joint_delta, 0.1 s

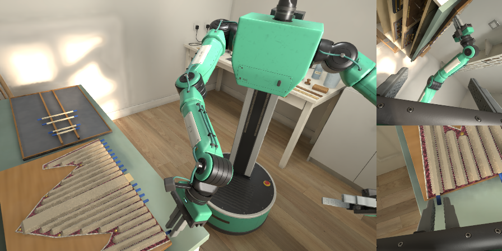R joints 72 -4 -74 36 37 -78 76, 839 -43 60, 40 -27 -87, -55 -83 0, 16. L joints 24 65 -40 89 -21 60 -158, 566 337 126, 26 -96 -8, 57 8 82, 110. Torso joints 655. Base. Camera 1128 102 628, -75 -33 -57, -46 89 8

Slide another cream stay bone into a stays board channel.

R499552502600505454521500 L500500500502499498501500 B500500500
